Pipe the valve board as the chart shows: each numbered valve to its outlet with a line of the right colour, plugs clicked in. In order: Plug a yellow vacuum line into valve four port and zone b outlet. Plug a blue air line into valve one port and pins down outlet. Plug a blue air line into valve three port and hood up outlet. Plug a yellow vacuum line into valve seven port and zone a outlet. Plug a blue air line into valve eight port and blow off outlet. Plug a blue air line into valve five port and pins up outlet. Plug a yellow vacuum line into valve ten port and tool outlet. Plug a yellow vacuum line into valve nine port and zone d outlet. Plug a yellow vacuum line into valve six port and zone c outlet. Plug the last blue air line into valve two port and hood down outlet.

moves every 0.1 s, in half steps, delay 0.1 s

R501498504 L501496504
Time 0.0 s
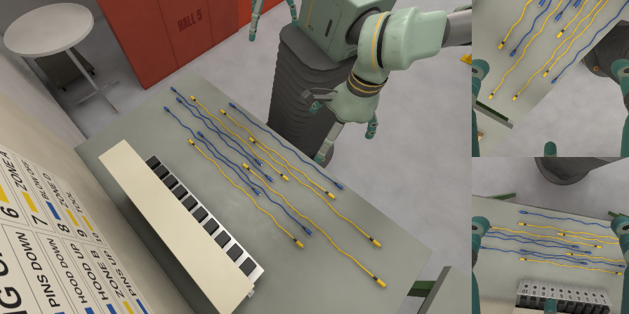C562 R524605417500600500542500409142t500418647i571541647m429541647e507567482 L559617324500600500458500591142t500582647i571459647m429459647e625564349

B503503504
B510512516
L502498501 B520524532
L501504490 B529535547
B535544558
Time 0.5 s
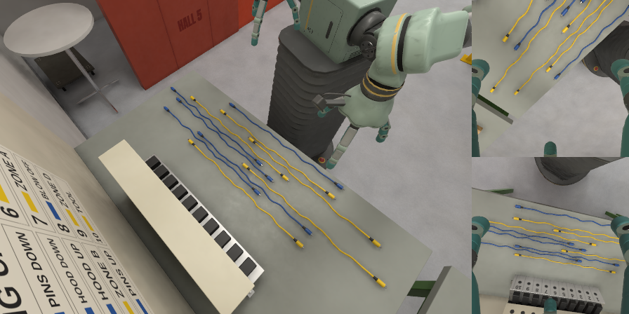C562 R525604408500600499547499412142t500418647i571541647m429541647e505567472 L565615317500600499453501588142t500582647i571459647m429459647e628564344

B539550564
B540552566
B538548563
B532542555
B525532543
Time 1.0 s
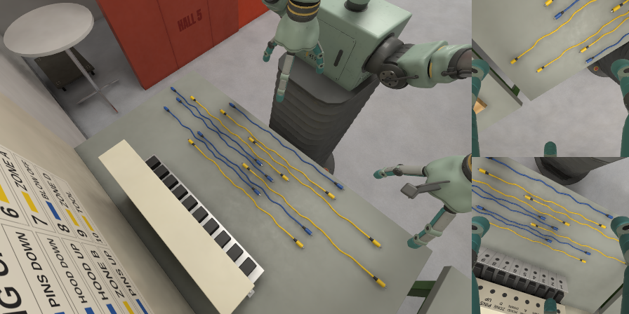C562 R536605358500600501565501424142t500418647i571541647m429541647e502567423 L594618278500600501435499576142t500582647i571459647m429459647e649564323

B516520527
hold
hold
hold
hold
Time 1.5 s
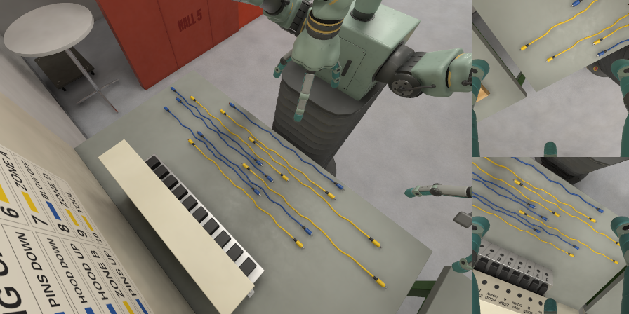C562 R541605348500600500570500428142t500418647i571541647m429541647e502567404 L604616272500600500430500572142t500582647i571459647m429459647e659563317

hold
hold
hold
hold
hold
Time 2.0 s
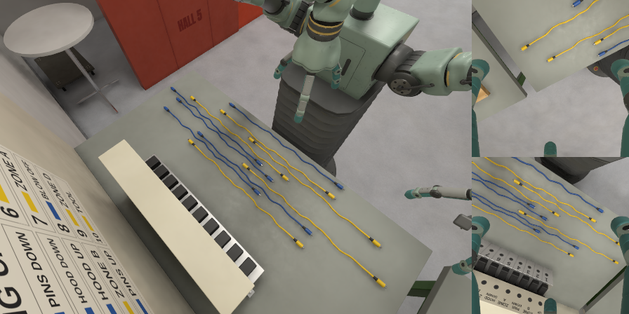C562 R541605347500600501570501428142t500418647i571541647m429541647e503567403 L605617270500600501430499571142t500582647i571459647m429459647e659564317

hold
hold
hold
hold
R501496502 L501496502
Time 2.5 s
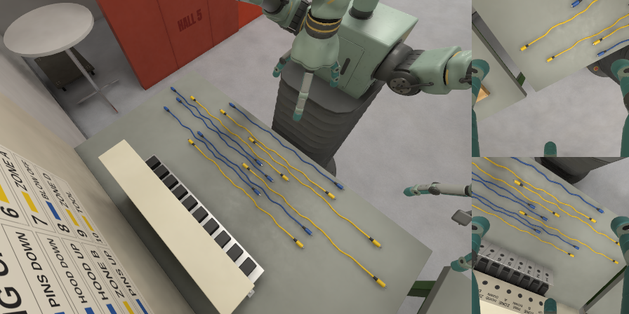C562 R541605348500600500570500428142t500418647i571541647m429541647e503567403 L604617272500600500430500572142t500582647i571459647m429459647e659564317

R500486506e501490498 L498484506e495488497
R498468508e501472498 L498466506e495472497
R498448506e502454499 L498446506e492452498
R499432504e507440498 L501432504e492440500
R501428502e509436498 L501428504e492436500
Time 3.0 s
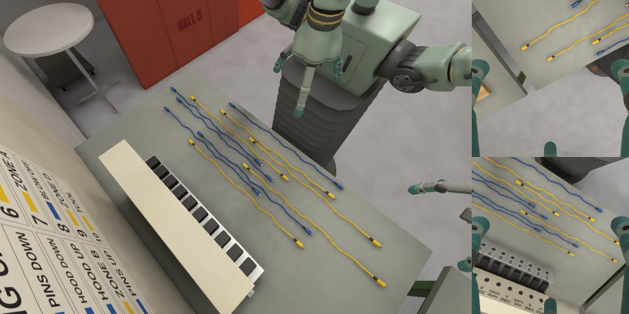C562 R541600348500600500570500428142t500418647i571541647m429541647e503564404 L604612272500600500430500572142t500582647i571459647m429459647e658560317

R501432502e507438498 L501432502e492438498
R501438504e503440497 L501436502e493442496
R501442504e501444496 L499440504e495444495
R501448504e497448495 L499446504e498446493
R501460504e494458492 L499458504e498456491
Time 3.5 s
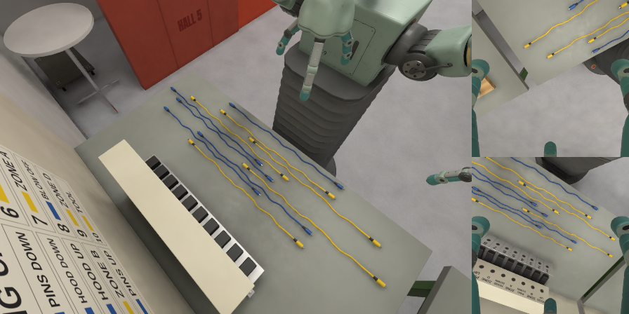C562 R541588348500600500570500428142t500418647i571541647m429541647e504551404 L604600271500600500430500572142t500582647i571459647m429459647e658548317

L501476504
hold
hold
hold
hold
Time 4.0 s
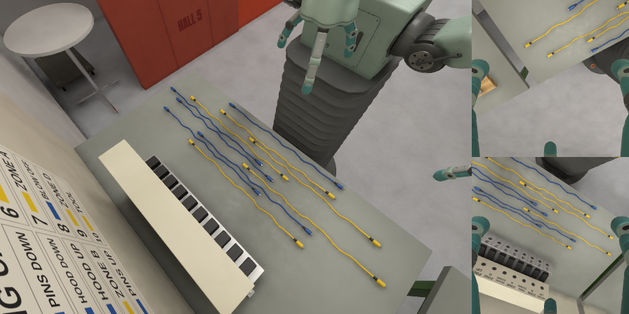C562 R541584348500600500570500428142t500418647i571541647m429541647e503546403 L604596271500600500430500572142t500582647i571459647m429459647e659542317

hold
hold
hold
R499496504
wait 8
L501498504499500502500
L501500502501500504500
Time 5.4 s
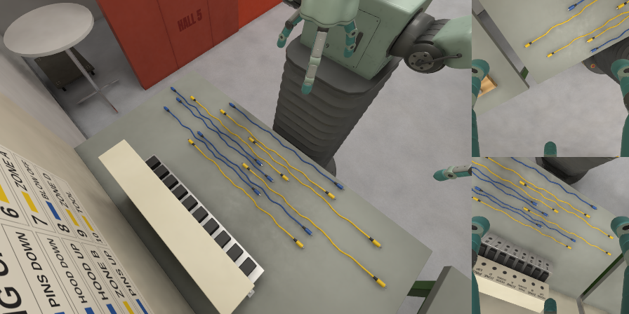C562 R541583348500600500570500428142t500418647i571541647m429541647e503546403 L604595272500600500430500572142t500582647i571459647m429459647e659542317

L503504503502498509500e509508498
L506508502503498513500
L506512500502496517500e525512500
L506514502503496521500e531516500
L504518501503494526500e535520501
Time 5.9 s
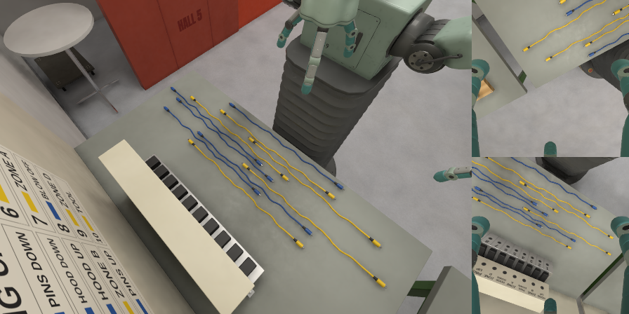C562 R541583348500600500570500428142t500418647i571541647m429541647e503546403 L605597271494600502430495571142t500582647i571459647m429459647e662544317

L502520501506492533500e541528501
L498524501507490537500e546536500
L494524500508490541500e549540501
L487524501509488544500e552546499
L481524501510484548500e552552497
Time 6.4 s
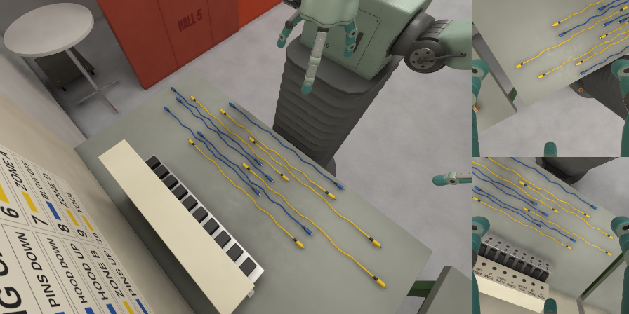C562 R541583348500600500570500428142t500418647i571541647m429541647e503546403 L604601271472596504429477567142t500582647i571459647m429459647e671549318

L475524502513482553500e555562496
L467522501516478558500e555568496
L461518500518476563500e552576493
L453514498522474566500e548582492
L447510496526470567500e542590489
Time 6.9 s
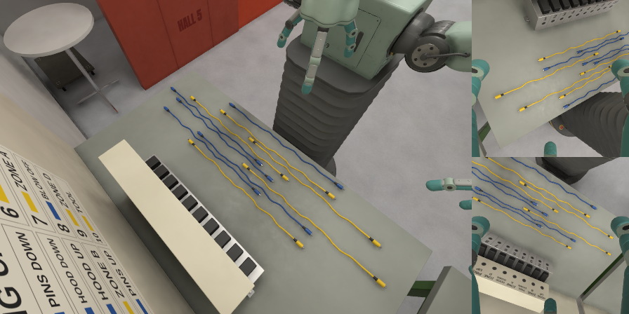C562 R541583348500600500570500428142t500418647i571541647m429541647e503546403 L598606270439579507436446554142t500582647i571459647m429459647e682561318

L441504495530468568500e535598485
L436502491536466567500e527602482
L433500488540464567500e518610478
L429502485547462566500e509612475
L426504484554462562500e496612470
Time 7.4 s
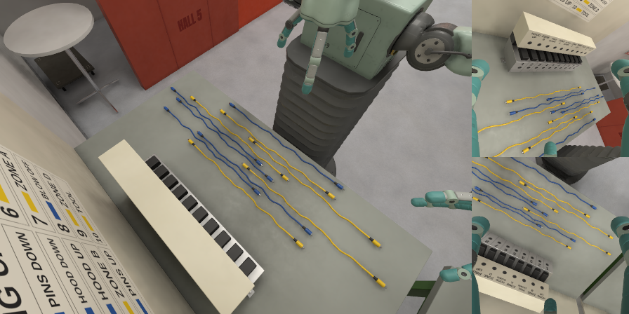C562 R541583348500600500570500428142t500418647i571541647m429541647e503546403 L585607268409542502460413527142t500582647i571459647m429459647e690579316

L420508483559462557500e481610464
L415518486565462550500
L407528490569464543500e459606458
L401540500573468536500e447602457
L396548510574470526500
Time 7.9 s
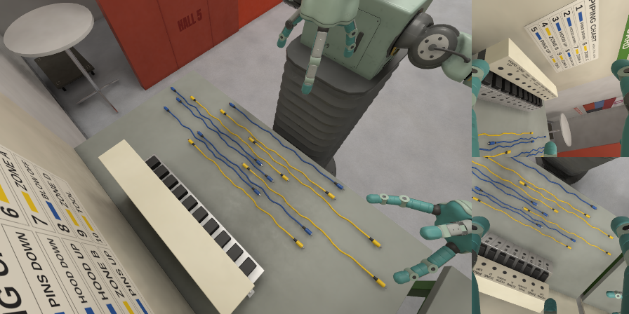C562 R541583348500600500570500428142t500418647i571541647m429541647e503546403 L571608264401509489492401487142t500582647i571459647m429459647e687600310

L392558519573474515500
L394564524569474506500e417562455
L402568528565474497500
L411572530559476489500
L420574535553476481500
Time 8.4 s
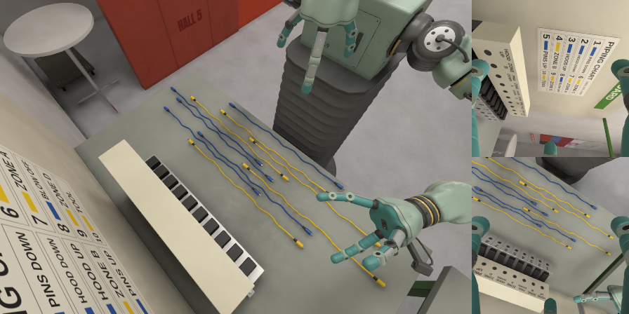C562 R541583348500600500570500428142t500418647i571541647m429541647e503546403 L548620265405506471514423438142t500582647i571459647m429459647e673614301

L430574539546478475500e412514464
L436570547541478470500e408506465
L445568552536480466500e407492467
L454562558529482462500e406492471
L465558561521484460500e405484475
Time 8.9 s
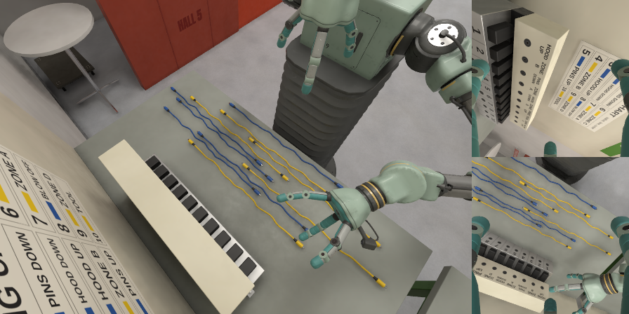C562 R541583348500600500570500428142t500418647i571541647m429541647e503546403 L534636272413532462515445418142t500582647i571459647m429459647e656618294

L475552562515484459500e409480478
L484546560509486457500e410472480
L493536556503488457500e415468484
L501528552497490456500e414464488
L509518546490490458500e420464491
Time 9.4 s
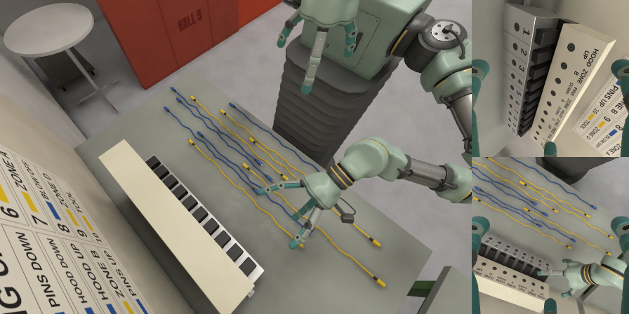C562 R541583348500600500570500428142t500418647i571541647m429541647e503546403 L529648283430558459510451413142t500582647i571459647m429459647e639614289

L513510539486492459500e423462494
L517502531481494462500e428460497
L518494525479494463500e432454498
L520488520478494465500
L518482517475496469500
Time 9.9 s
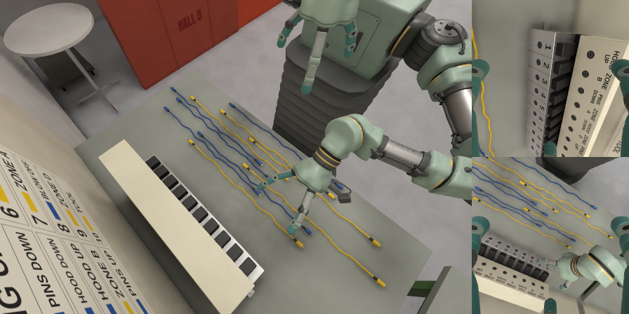C562 R541583348500600500570500428142t500418647i571541647m429541647e503545403 L532651290450571450500442419142t500582647i571459647m429459647e624606288

L519478513475498471500
L518474511474498474500
L515472506475498477500
L513472506477500479500
L509472505478500482500
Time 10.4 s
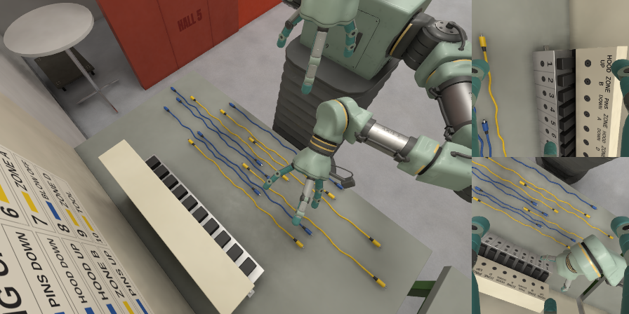C562 R541583348500600500570500428142t500418647i571541647m429541647e503546403 L536647291465569437489430429142t500582647i571459647m429459647e614598289

L509474505479502484500
L507474504483500487500
L505478503486500490500
L505482503487500493500
L503486503
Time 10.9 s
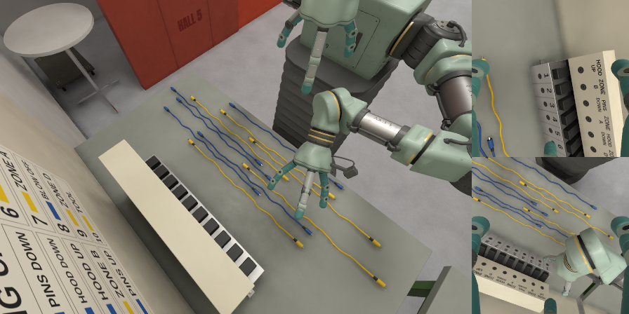C562 R541583348500600500570500428142t500418647i571541647m429541647e503546403 L538643291471564429481423438142t500582647i571459647m429459647e609591290

hold
hold
L501496504498500499500
hold
hold
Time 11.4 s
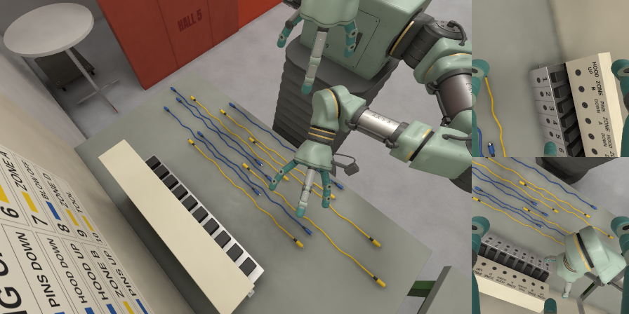C562 R541583348500600500570500428142t500418647i571541647m429541647e503546403 L539641291472562426479421442142t500582647i571459647m429459647e607590291

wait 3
L500494506
hold
L500494508
hold
hold
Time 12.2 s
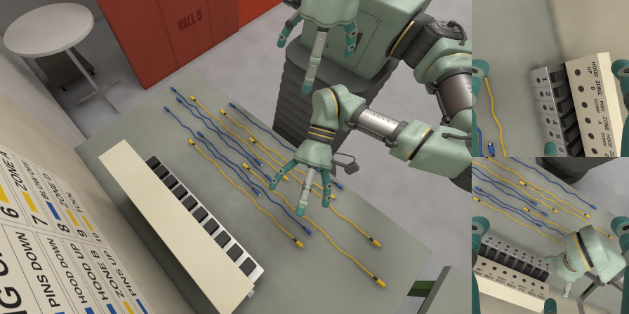C562 R541583348500600500570500428142t500418647i571541647m429541647e503546403 L539641291472561426479421442142t500582647i571459647m429459647e607589291

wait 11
R501498504
R503498505498498499500
R505498503499496498500
R510496501497494497500e500498500
R513496499497490495500e504496501
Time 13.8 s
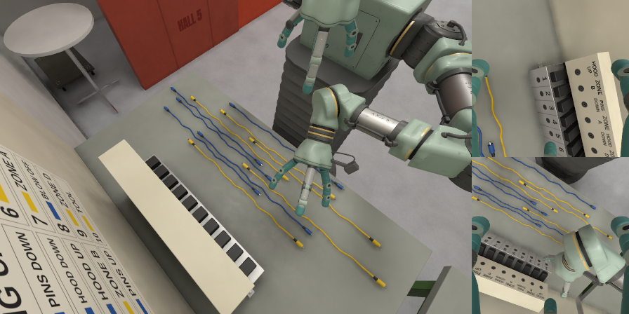C562 R541583348501600500571499429142t500418647i571541647m429541647e503546403 L538641292472561426479421442142t500582647i571459647m429459647e607589291

R519494499496488493500e505492503
R523494498494486492500e503494503
R528492495492484490500e505492505
R531492494491480487500e503492505
R535492493490478485500e502492507
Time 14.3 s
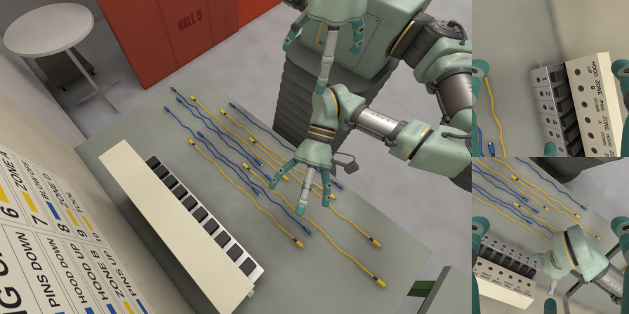C562 R545582346505600497576494435142t500418647i571541647m429541647e504544404 L538641292472561426479421442142t500582647i571459647m429459647e607589291

R539492492486474482500e500494506
R544492489485472479500e500494508
R549492488481468476500e498496508
R551490487480466474500e494498507
R552490485477464471500e490502508
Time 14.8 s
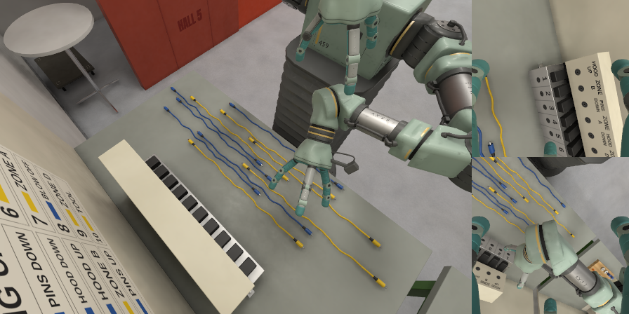C562 R554581343520597490585478452142t500418647i571541647m429541647e505542406 L538641292472561426479421442142t500582647i571459647m429459647e607589291

R552488483473462470500e486506507
R553488481469460467500e482512506
R553486479466458466500e476516506
R551482478460458463500e472520505
R550478476456462462500e467522506
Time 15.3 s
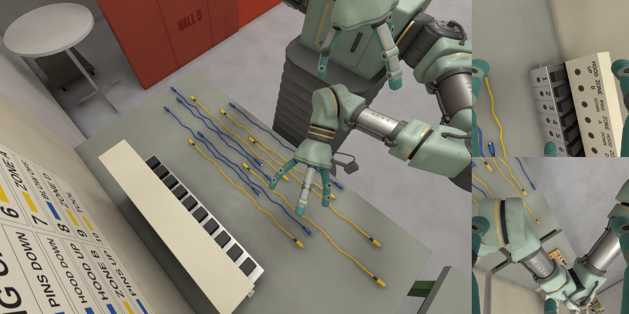C562 R566579339544588481587453483142t500418647i571541647m429541647e503542407 L538641292472561426479421442142t500582647i571459647m429459647e607589291

R546472475453464460500e465526507
R540466473449470459500e465528507
R533460469444474460500e463532509
R523454467440482459500e462534511
R514450462440490461500e463534509
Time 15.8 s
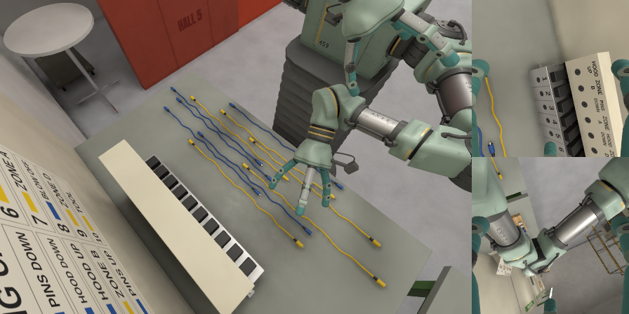C562 R575573332570563468571432522142t500418647i571541647m429541647e497546409 L538641292472561426479421442142t500582647i571459647m429459647e607589291

R501446459440500461500e460536510
R488446453439508465500e462536511
R470448451440518468500e461538513
R454454448443526472500e461540513
R434462445446536477500e461542513
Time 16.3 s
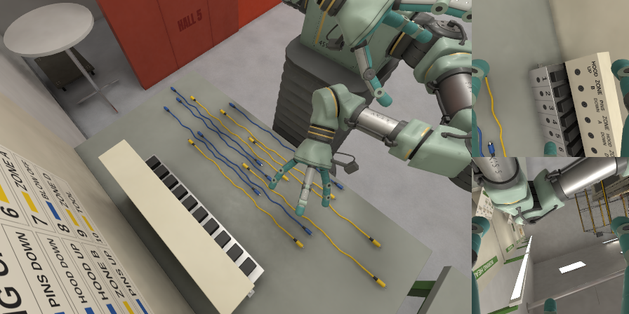C562 R575563323581531450555431547142t500418647i571541647m429541647e490552412 L538641292472561426479421442142t500582647i571459647m429459647e607589291

R417472445450544485500e461544513
R401486445455552490500
R385502449461558498500e463546515
R374520454468562504500e464544517
R363540462478566513500e464546517
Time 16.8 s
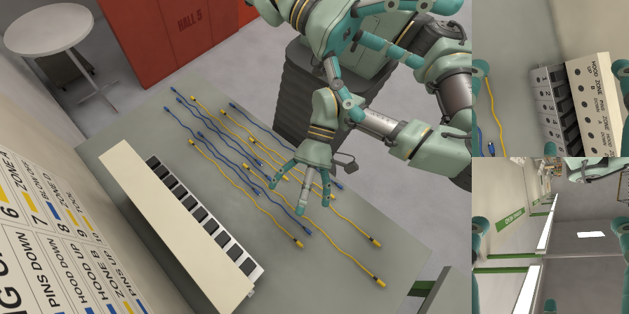C562 R556557310561499421565444551142t500418647i571541647m429541647e482559415 L538641292472561426479421442142t500582647i571459647m429459647e607589291

R355560470489568520500e466548518
R352576481497570528500e465548522
R348592495506568533500e470546521
R350604510514566539500e471544523
R353612525524564544500e473542524
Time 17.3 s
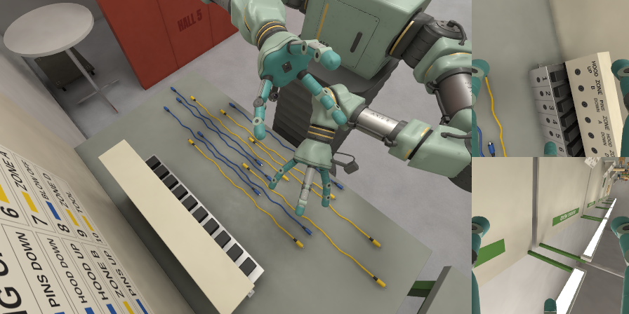C562 R526571303520500402589459518142t500418647i571541647m429541647e476568419 L538641292472561426479421442142t500582647i571459647m429459647e607589291

R359620539533560546500e475542522
R368626554541554548500e477538523
R375626566547548550500e479536523 L501496502
R386624577553542549500e482534522
R394620588557538550500e481534524
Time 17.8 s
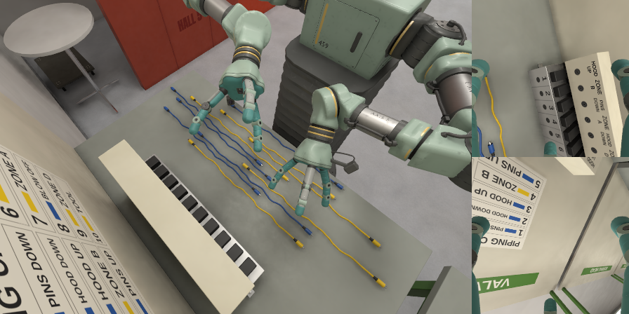C562 R499594310482521404597487479142t500418647i571541647m429541647e470576425 L538641292472561426479421442142t500582647i571459647m429459647e607589291

R404614595561532549500e484532523
R415606602562526548500e486530521
R425594604565520544500e486530523
R435586605563516542500e489526520
R444576603564510540500e488524522
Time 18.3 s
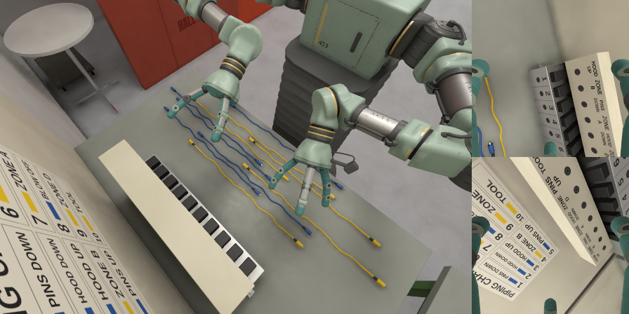C562 R478619331450546427586535464142t500418647i571541647m429541647e467582430 L538641292472561426479421442142t500582647i571459647m429459647e607589291

R450568601563506537500e491522518
R458558596562504533500e491520518
R463550592558502530500e491520518
R470542583555500527500e492522514
R474534576552496524500e494518513
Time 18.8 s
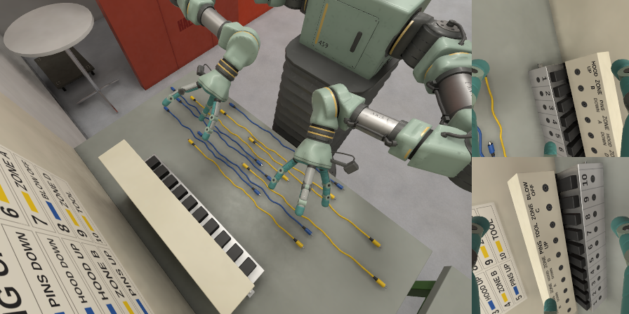C562 R468632349436558449574565481142t500418647i571541647m429541647e465586435 L538641292472561426479421442142t500582647i571459647m429459647e607589291

R478528569548496521500e495516511
R481524563543494518500e497514512
R486520554537496516500e495514509
R490514547532494513500e498514508
R492510539528496512500e496512507
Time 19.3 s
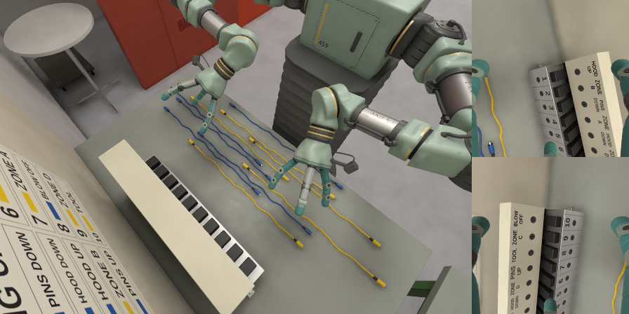C562 R463639364428561467563577508142t500418647i571541647m429541647e463589438 L538641292472561426479421442142t500582647i571459647m429459647e607589291

R494506531523496508500e499508504
R498506524517498507500e497508503
R500502515511498505500
R502500509
hold
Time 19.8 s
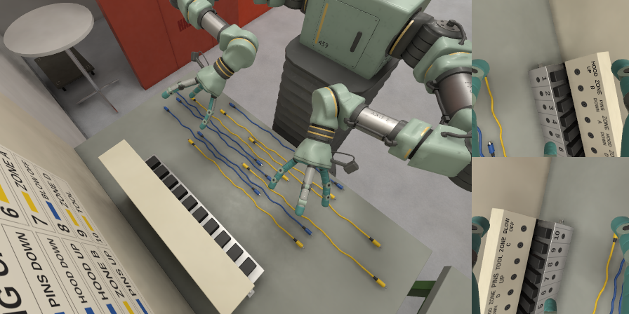C562 R461641370426562473558579520142t500418647i571541647m429541647e463590440 L538641292472561426479421442142t500582647i571459647m429459647e607589291

hold
hold
hold
R503494503
R505494503
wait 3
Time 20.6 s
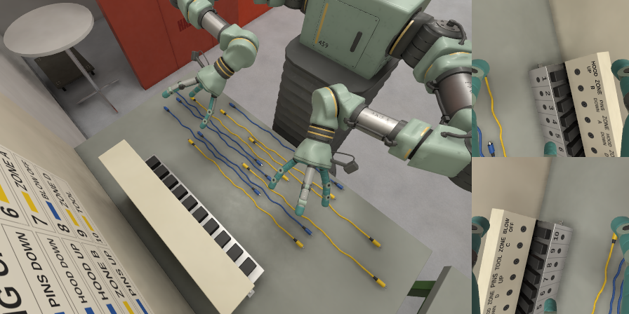C562 R461641370426561474558579521142t500418647i571541647m429541647e463590440 L538641292472561426479421442142t500582647i571459647m429459647e607589291

R501508502500502500500t500502500i499499500m501499500 L504508501500498500500t500498500i498501500m502501500
R501522502501506498500t500510500i491495500m509495500 L504522499501496498500t500490500i491505500m509505500
R499550504501512498500t500512500i490494500m510494500 L510552494502490499500t500488500i490506500m510506500
R497576503501518496500t500510500i491495500m509495500 L513578489502484499500t500490500i490506500m509506500e486560498
R493606502501526496500t500507499i491495499m509495499 L517610482504478499500t500493500i491505500m509505500
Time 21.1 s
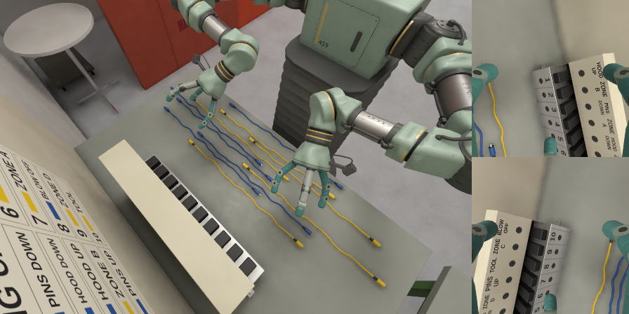C562 R461644370425562476559579519129t500427647i563536647m437536647e463591438 L539644291474562426479421442129t500573647i563464647m437464647e606591291

R494626500502534494500t500506500i491495500m509495500 L518630478506472500500t500494500i490505500m510505500
R492638500500546492500t500505500i490495500m510495500 L519642474509462498500t500495500i490505500m510505500
R494640500501556490500t500506500i490494500m510494500 L522644473509452498500t500494500i491506500m509505500
R494630500499566489500t500507500i490494500m510494500 L519632476511442499500t500493500i491506500m509506500
R493616502499572487500t500508500i496498500m504498500 L517616482512436501500t500492500i496502500m504502500
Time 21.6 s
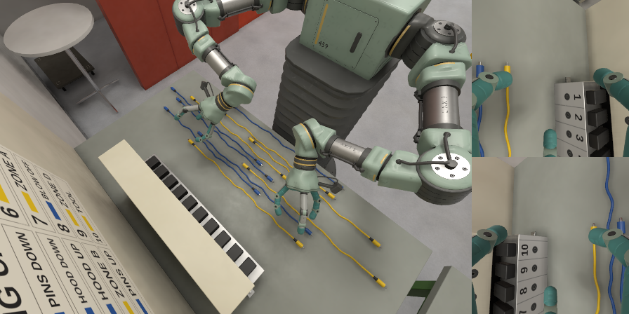C562 R459671371425566499566575501097t500439647i547527647m453527647e466604427 L543672286494566425494425434098t500561647i547473647m452472647e601607292

R494596500497576487500t500508500i496498500m504498500 L512596487514434502500t500492500i496502500m504502500
R494580500495576486500t500508500e539558438 L509578488514436504500t500491500m503502500
R496562499495570488500t500499500i495497499m505497499 L509560490512440503500t500500499i494504499m506504499
R498546499494560490500t500512499i480488496m520488496 L508546492509448505500t500489499i479512496m520512496
R498530501495544495500t500504500i496497500m504497500 L507532496507460504500t500498500i497502500m503502500
